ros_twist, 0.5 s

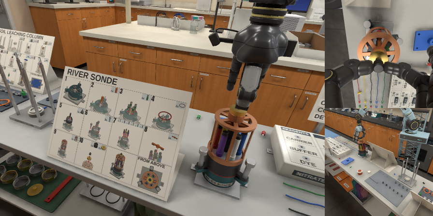R 425 -573 268, 0 0 -100, 97 -26 0, 15, tips 0 -21 157, 30 98 175, 0 17 160, -30 95 176. Base. Camera 3 -413 480, 86 6 -51, 11 -99 6

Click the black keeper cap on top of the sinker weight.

twist: {linear: {x: 0.000, y: -0.001, z: -0.015}, angular: {x: 0.00, y: 0.00, z: 0.00}}
gripper: {position: 0.000}
thumb: {thumb_x: 0.000, thumb_y: 0.000, thumb_z: 0.000}
index: {index_x: 0.000, index_y: 0.000, index_z: 0.000}
middle: {middle_x: 0.000, middle_y: 0.000, middle_z: 0.000}
ring: {ring_x: 0.000, ring_y: 0.000, ring_z: 0.000}
cmd_vel: {linear: {x: 0.000, y: 0.000}, angular: {z: 0.000}}
